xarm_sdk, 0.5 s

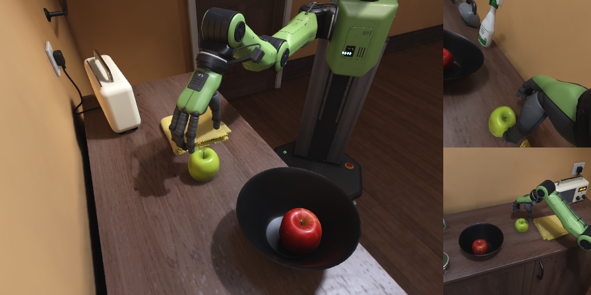R 748 -321 121, 0 0 -100, 96 -27 0, 80, tips 15 -1 124, 21 94 125, 4 94 125, -13 95 122. Camera 1157 -123 484, -70 -27 -66, -34 94 -2
arm.set_servo_cartesian([748.2, -321.4, 120.9, 179.8, 0.0, 74.3])
arm.set_gripper_position(712)
arm.move_thumb(15.4, -1.3, 124.4)
arm.move_index(21.0, 94.3, 125.3)
arm.move_middle(3.6, 94.1, 125.4)
arm.move_ring(-12.8, 94.7, 121.9)

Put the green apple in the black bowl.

arm.set_servo_cartesian([747.9, -321.6, 87.2, 180.3, -0.1, 73.0])
arm.set_gripper_position(850)
arm.move_thumb(15.4, -9.3, 124.4)
arm.move_index(21.0, 102.3, 125.3)
arm.move_middle(3.6, 103.1, 125.5)
arm.move_ring(-12.8, 103.7, 121.9)
